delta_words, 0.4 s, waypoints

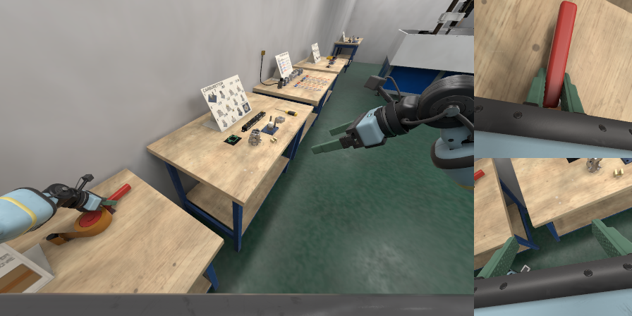R 248 251 360, -50 71 49, 70 0 71, 110. L -578 631 412, 20 86 48, 92 1 -39, 21. Base. Head 0 41. Camera 1436, 0 66 75, 100 0 0

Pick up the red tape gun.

R right 0 tipaway 0 L right 1 up 23 tipaway 0 close 21 B500500500 E503500
